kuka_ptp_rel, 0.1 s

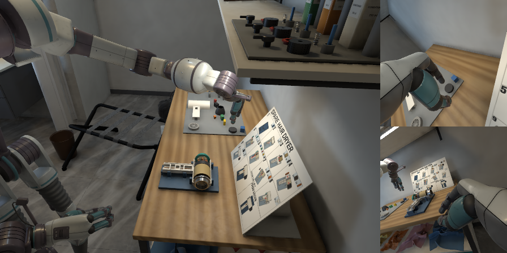R joints -4 43 -38 123 22 -8 60, 383 3 67, 8 86 -50, 97 5 25, 6, tips 22 45 153, 30 71 155, 6 71 154. L joints 43 56 -35 87 22 -98 95, 664 637 147, 0 7 -100, -12 -99 -7, 24, tips 22 -27 153, 22 -88 154, 9 -54 93. Torso joints 560. Base. Camera 817 -338 728, -31 77 -56, 92 38 2

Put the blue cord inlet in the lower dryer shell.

R: PTP_REL {A1 -0.07, A2 0.00, A3 -0.06, A4 -0.11, A5 0.02, A6 0.07, A7 0.01}
R: GRIP(6.3)
L: PTP_REL {A1 0.27, A2 -0.34, A3 0.96, A4 -2.95, A5 0.72, A6 -0.18, A7 0.81}
L: GRIP(23.5)
